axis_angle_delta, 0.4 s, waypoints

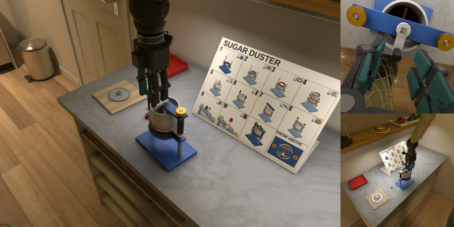R 498 -414 249, 0 0 -100, -53 -85 0, 44. Base. Camera -46 -655 680, 72 25 -65, 33 -94 0

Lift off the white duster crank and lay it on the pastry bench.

position: 0.1 0.1 -2.9
base: 0.0 0.0 0.0
